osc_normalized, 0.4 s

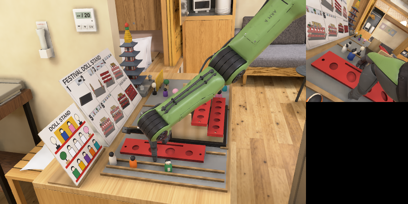R 315 -557 31, -12 -12 -98, -95 -27 15, 80, tips 13 0 125, 23 95 126, 6 95 125, -10 40 66. Base. Camera 963 -143 592, -75 -49 -45, -51 86 -7

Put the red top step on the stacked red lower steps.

[-0.032, -0.001, -0.008, -0.005, 0.023, -0.002, -0.21, -0.005, 0.022, -0.001, -0.001, -0.030, 0.000, 0.000, -0.032, 0.000, 0.000, 0.000, 0.000, 0.000, 0.000, 0.000]
